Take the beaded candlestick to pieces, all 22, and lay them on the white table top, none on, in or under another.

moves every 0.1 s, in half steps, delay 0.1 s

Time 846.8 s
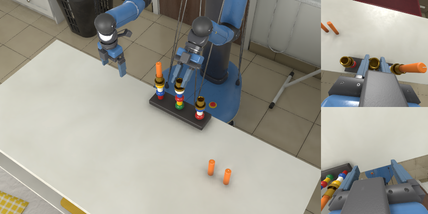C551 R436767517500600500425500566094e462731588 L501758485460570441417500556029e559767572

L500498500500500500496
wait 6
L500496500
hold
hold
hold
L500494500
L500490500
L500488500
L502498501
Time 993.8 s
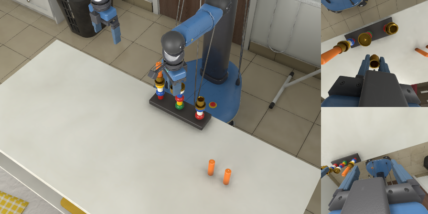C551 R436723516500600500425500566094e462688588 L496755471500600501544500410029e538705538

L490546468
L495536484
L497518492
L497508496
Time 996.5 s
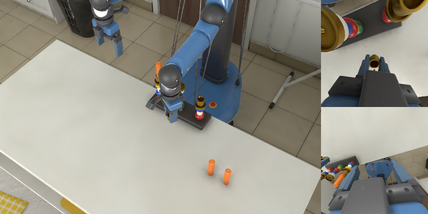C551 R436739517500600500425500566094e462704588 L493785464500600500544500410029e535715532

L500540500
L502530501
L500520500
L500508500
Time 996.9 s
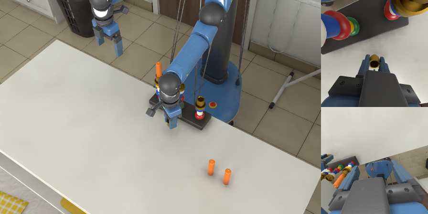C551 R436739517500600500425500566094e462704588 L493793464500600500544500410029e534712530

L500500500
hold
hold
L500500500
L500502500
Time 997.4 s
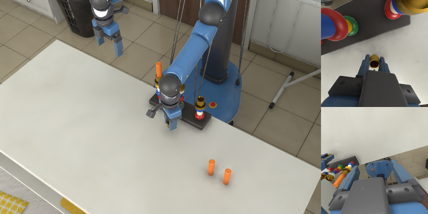C551 R436739517500600500425500566094e462704588 L493794464500600500544500410029e533712530

L500504500
hold
L501500498
L500502500
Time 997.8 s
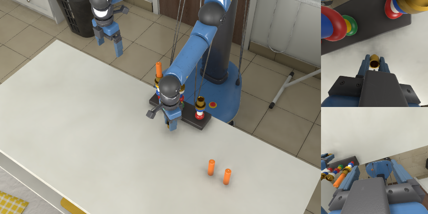C551 R436739517500600500425500566094e462704588 L493794464500600500544500410029e533712529

hold
L499502502
L500502500
hold
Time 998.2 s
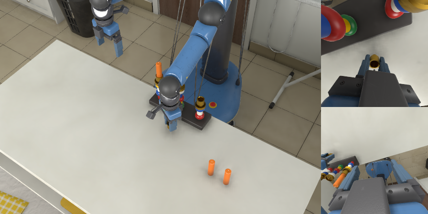C551 R436739517500600500425500566094e462704588 L493795464500600500544500410029e533711529

L501500498
hold
L502500501
hold
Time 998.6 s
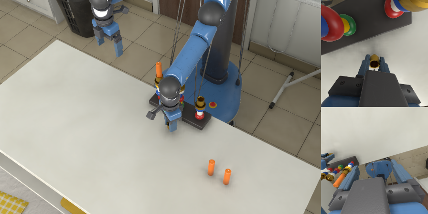C551 R436739517500600500425500566094e462704588 L493796464500600500544500410029e533711528

L500500500
L501500498
L501500498
L500502500
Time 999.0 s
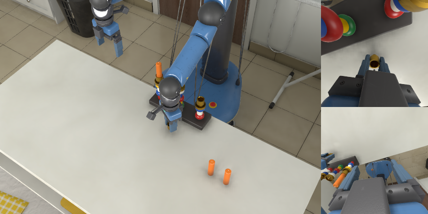C551 R436739517500600500425500566094e462704588 L493796464500600500544500410029e533710528

hold
L499500502
L499502502
hold
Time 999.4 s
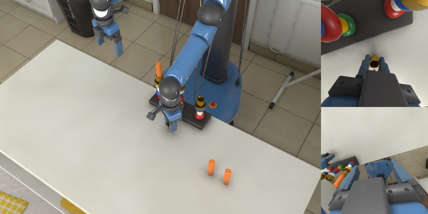C551 R436739517500600500425500566094e462704588 L493797464500600500544500410029e532710528

hold
L499500502
L499502502
hold
hold
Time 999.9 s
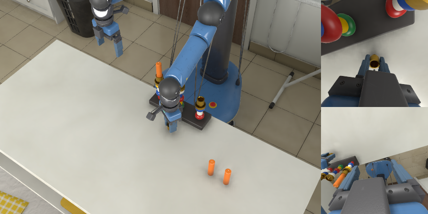C551 R436739517500600500425500566094e462704588 L493797464500600500544500410029e532710527

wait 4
L502500501
hold
L501502503
hold
L500498500
hold
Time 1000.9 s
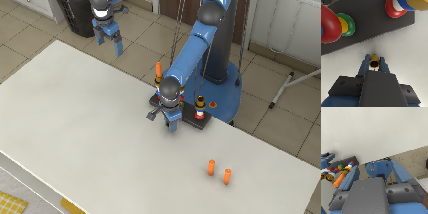C551 R436739517500600500425500566094e462704588 L493797464500600499544500410029e532710528

L500498500
hold
hold
hold
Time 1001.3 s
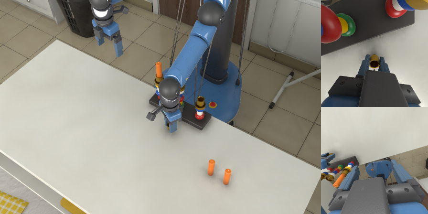C551 R436739517500600500425500566094e462704588 L493797464500600500544500410029e532710528

L500500500500500500521
hold
hold
hold
hold
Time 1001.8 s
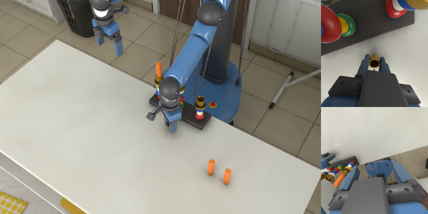C551 R436739517500600500425500566094e462704588 L493797464500600500544500410046e532709527

hold
hold
hold
L502490501
L500480500
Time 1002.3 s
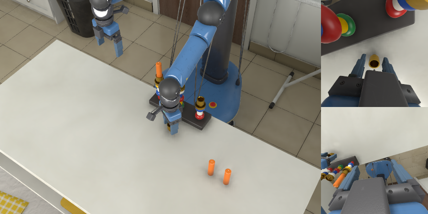C551 R436739517500600500425500566094e462704588 L493797464500600500544500410050e533710528

L500468500
L499456502
L499450502
L500450500
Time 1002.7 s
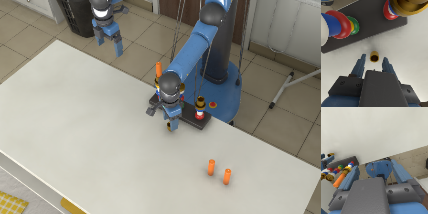C551 R436739517500600500425500566094e462704588 L493788464500600500544500410050e534714531

L502464501
L500478500
L500490500
hold
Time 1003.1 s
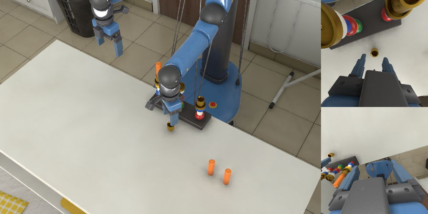C551 R436739517500600500425500566094e462704588 L493782464500600500544500410050e535715532

hold
L503496499500508500500
L505490496500518500500
L506488497500526500500
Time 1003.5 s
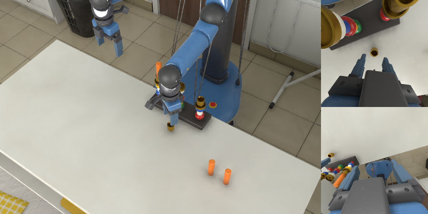C551 R436739517500600500425500566094e462704588 L493781464500600500538500408050e535715532

L509484496500532500500
L511484497500532500500
L511486497500532500500
L509488496500534500500
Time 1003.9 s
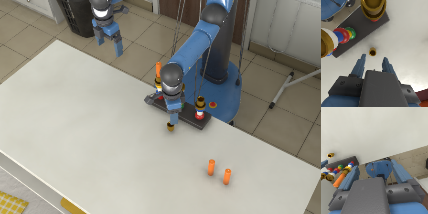C551 R436739517500600500425500566094e462704588 L495778463500600500514500401050e536715532

L507488495500534500500
L507486495500532500500
L509486496500532500500
L511486497500534500500
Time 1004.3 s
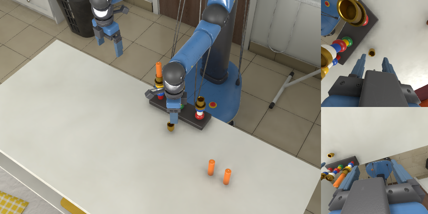C551 R436739517500600500425500566094e462704588 L498775461500600500485500401050e537715531

L511484497500534500500
L510486498501532498500
L510488498501532498500
L511488497500532500500
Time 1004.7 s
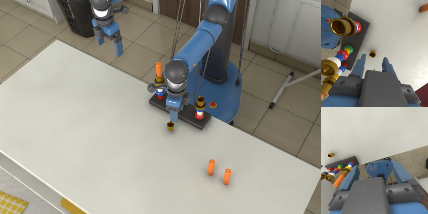C551 R436739517500600500425500566094e462704588 L499772461500600500463500407050e538716531

L513490498500534500500
L512490499500534500500
L509488500500532500500
L511490501500532500500
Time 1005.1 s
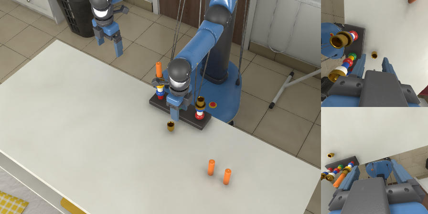C551 R436739517500600500425500566094e462704588 L502770460500600500440500420050e539716531

L512492499500532500500
L513494500500532500500
L513494500500534500500
L513496500500534500500
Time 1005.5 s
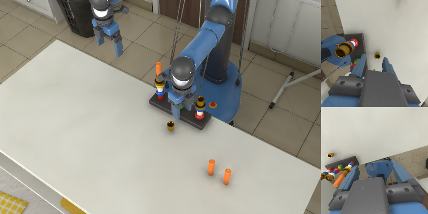C551 R436739517500600500425500566094e462704588 L505768460500600500422500438050e541717531

L514496503500532500500
L513496505500532500500
L512496504500534500500
L513498505501534498500
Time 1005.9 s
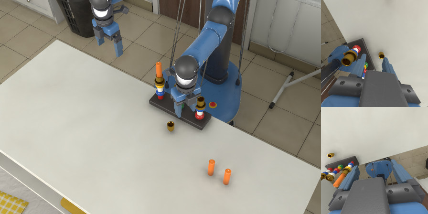C551 R436739517500600500425500566094e462704588 L508768461500600500408500460050e542719532

L515498506501532498500
L515498506500532500500
L513500505500532500500
L513500505500532500500
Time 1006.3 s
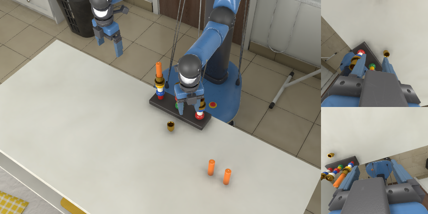C551 R436739517500600500425500566094e462704588 L511768462500600500401500484050e544720534

L513498505500534500500
L512498507500534500500
L512500507500532500500
L512500507500532500500
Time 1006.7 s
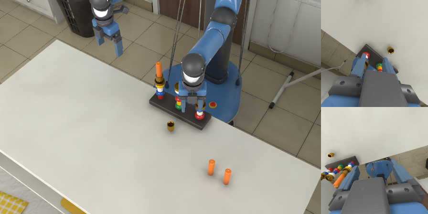C551 R436739517500600500425500566094e462704588 L514768463500600500401500510050e546722535

L512498507500534500500
L511500508500534500500
L512500511500530500500
L519500519500518500500
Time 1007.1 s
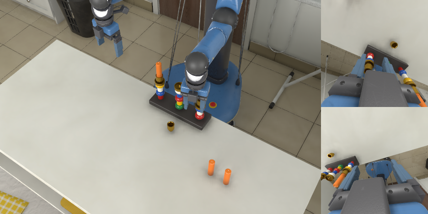C551 R436739517500600500425500566094e462704588 L516768465500600500406500535050e547724537

L524502528500506500500
L524504535
L520504535501500498497
L516510526
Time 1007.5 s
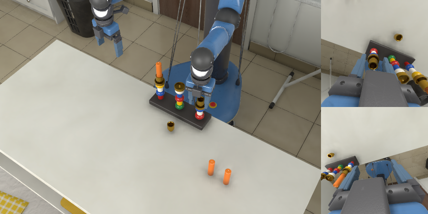C551 R436739517500600500425500566094e462704588 L521768472500600500407500538050e551729544

L511516517500500500504
L505520507
L501518503
L499510502
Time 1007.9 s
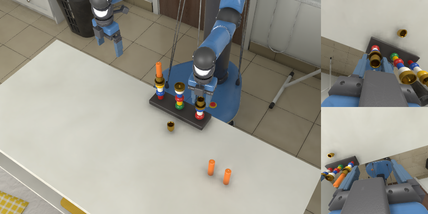C551 R436739517500600500425500566094e462704588 L523772474500600500407500538044e552730547

hold
hold
L498498499500500500494
L496496498
hold
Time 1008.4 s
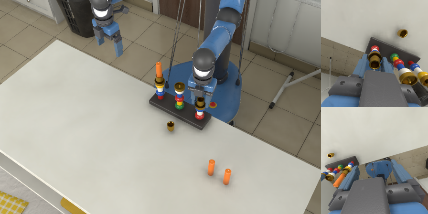C551 R436739517500600500425500566094e462704588 L522772474500600500407500538044e552730546

L499498502500500500504
hold
hold
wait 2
L500500500500500500495
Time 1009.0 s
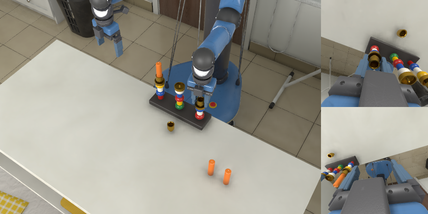C551 R436739517500600500425500566094e462704588 L522772474500600500407500538038e552730546

hold
L500498500500500500495
hold
L500498500500500500495
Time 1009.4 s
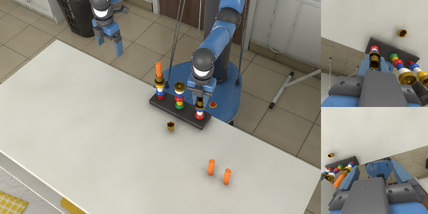C551 R436739517500600500425500566094e462704588 L522772474500600500407500538029e552730546

hold
hold
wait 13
L500498500500494500500
L500498500500482500500
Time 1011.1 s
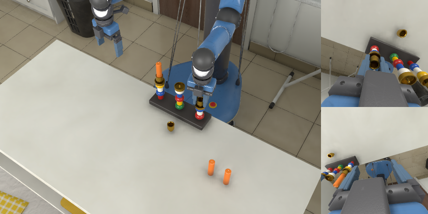C551 R436739517500600500425500566094e462704588 L522772474500600500407500537029e552730546

L500498500500472500500
L500498500500468500500
L500498500500468500500
L500498500500470500500
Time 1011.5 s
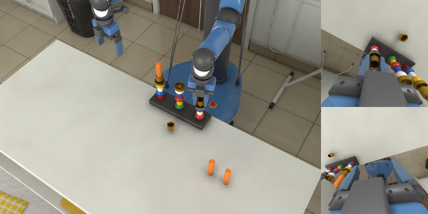C551 R436739517500600500425500566094e462704588 L522772474500600500402500517029e552730546

L500498500500470500500
L500498500500470500500
L500498500500470500500
L500498500500470500500
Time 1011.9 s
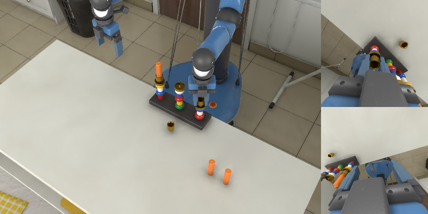C551 R436739517500600500425500566094e462704588 L522772474500600500400500494029e552730546

L500498500500470500500
L500498500500470500500
L500498500500470500500
L499498502500470500500
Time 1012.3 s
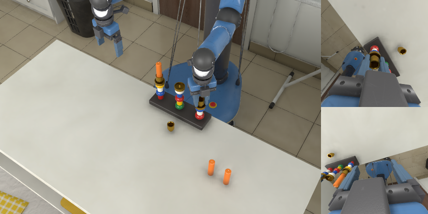C551 R436739517500600500425500566094e462704588 L522772474500600500404500471029e552730546

L499498502500470500500
L499498502500472500500
L499498502500472500500
L500498500500470500500
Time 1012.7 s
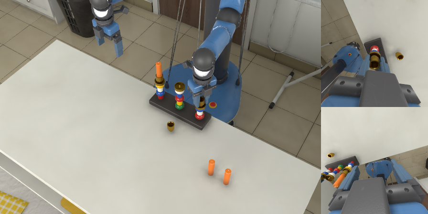C551 R436739516500600500425500566094e462704588 L522772474500600500413500450029e552730546

L500498500500476500500
hold
hold
L499498502500496500500
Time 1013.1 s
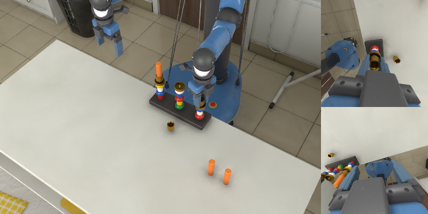C551 R436739517500600500425500566094e462704588 L522772474500600500421500439029e552730546

L499498502500470500500
L499498502500444500500
L501498503500434500500
L501498503500434500500
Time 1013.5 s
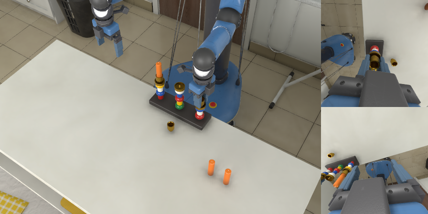C551 R436739516500600500425500566094e462704588 L522772474500600500442500419029e552730547

L501498503500434500500
L499498502500434500500
L500498500500432500500
L500498500500432500500
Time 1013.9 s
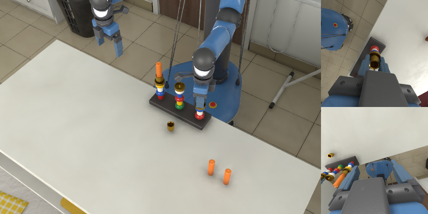C551 R436739517500600500425500566094e462704588 L522772474500600500489500401029e552730547

L500498500500432500500
L500498500500432500500
L500498500500432500500
L500498500500438500500
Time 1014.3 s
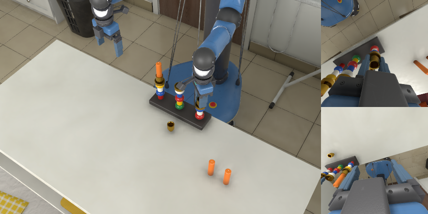C551 R436739517500600500425500566094e462704588 L522772475500600500547500412029e552730547

L500498500500462500500
hold
L500498500500498500500
hold
